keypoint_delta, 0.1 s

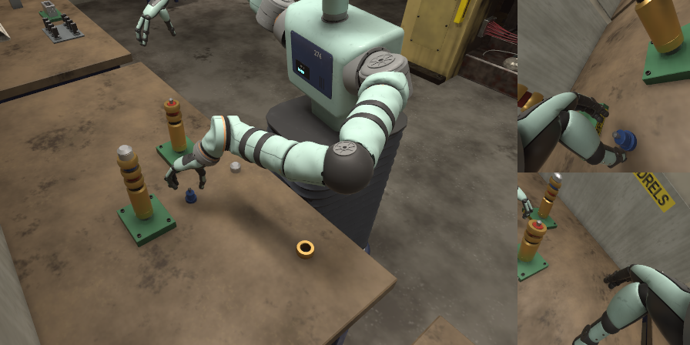R -291 437 1047, 0 100 0, -75 0 -66, 81, tips 13 -10 103, 18 89 104, 3 89 105. L -176 650 654, -5 100 0, 100 5 -1, 51, tips 12 -7 104, 20 -71 106, 6 -71 105. Base. Camera 705, 0 68 73, 100 0 0

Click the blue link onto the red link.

R500500500 L501520500495499500504499500t500501500i500500500m500500500 B500500500
